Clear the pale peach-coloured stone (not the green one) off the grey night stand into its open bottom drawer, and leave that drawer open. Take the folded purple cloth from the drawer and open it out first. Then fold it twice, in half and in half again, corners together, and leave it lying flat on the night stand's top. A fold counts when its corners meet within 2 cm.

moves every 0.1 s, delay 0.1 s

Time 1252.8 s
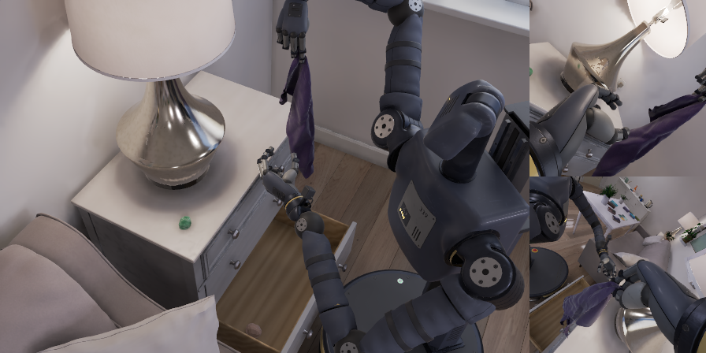C549 R523720541499600491485491402000t519550621i528557626m505541620r490542556l478542551e595704569 L514769499520494598598506480044t515483625i524423625m506424625r490460567l478461560e553796375

R497489488 L496478514505501499500t501487498i500505500m500506499r500499498l501500498e493494517
R497488488 L495475515506501499500t500497500i500501500m500502500r500500499l501500500e492492518
R497488488 L495475515506501498500t500489498i500507499m500506499r500500498l500500499e492492518
R497488488 L495476514506501498500t499505500i500499500m500498500r500500501l500500501e492490518
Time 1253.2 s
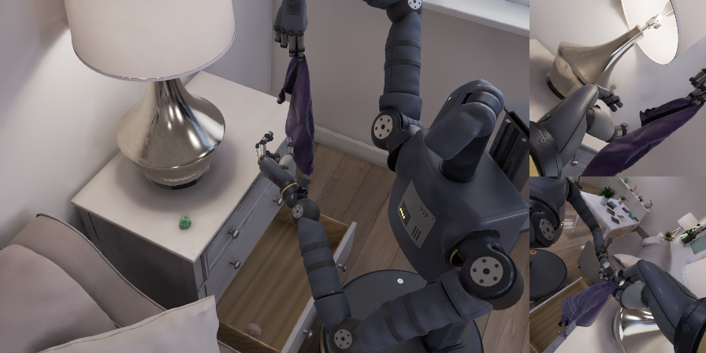C549 R522715536499600492484492402000t519550621i528557626m505541620r490542556l478542551e594701567 L512759505522486597598506479031t516474624i524428625m506429625r490460565l479461559e549793382

R497488488 L495477514505501499500e493491518
R497489490 L496480512505500499500t500507501m500497501r500500501e495494517
R498492492 L497483509504500499500t500503501i500499500e497496514
R499494494 L498488506503500499500
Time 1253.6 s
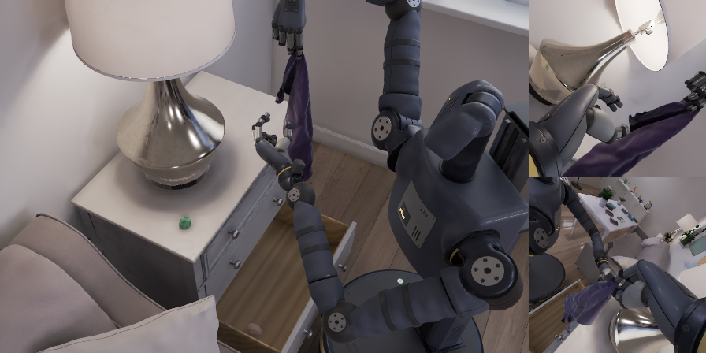C549 R520710531499600492485492402000t519550621i528557626m505541620r490542556l478542551e591697564 L510749511523478595597506478036t515478624i524427625m506427625r490460566l479461559e546789389

R499496497 L499493504
L500497502
R500499499
hold
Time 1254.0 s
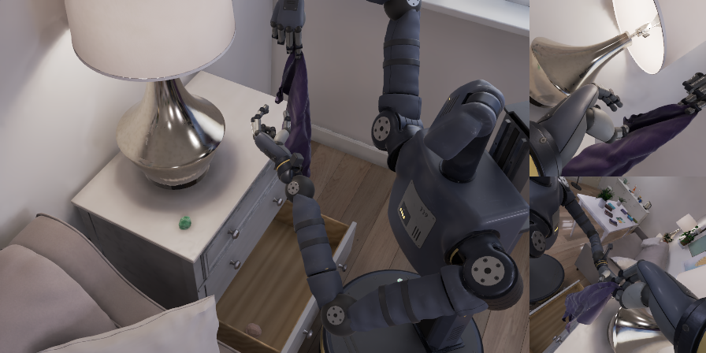C549 R520709530499600491484491402000t519550621i528557626m505541620r490542556l478542551e591696563 L510745513523475594597505478037t515479625i524427625m506427625r490460566l479461559e546788393

hold
hold
hold
R500500501
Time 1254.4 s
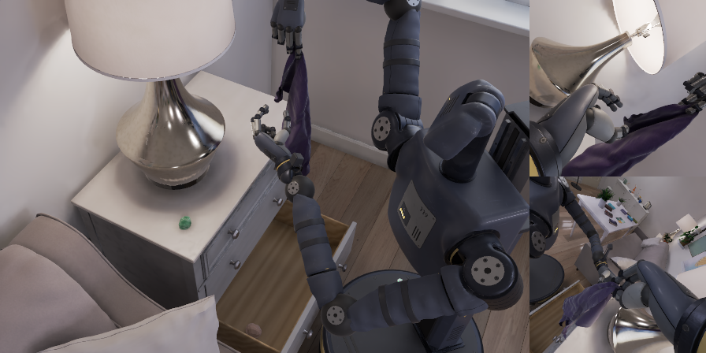C549 R520708529499600491484491402000t519550621i528557626m505541620r490542556l478542551e591696563 L509745513522475594597505478037t515479625i524427625m506427625r490460566l479461559e546788393

hold
hold
hold
hold
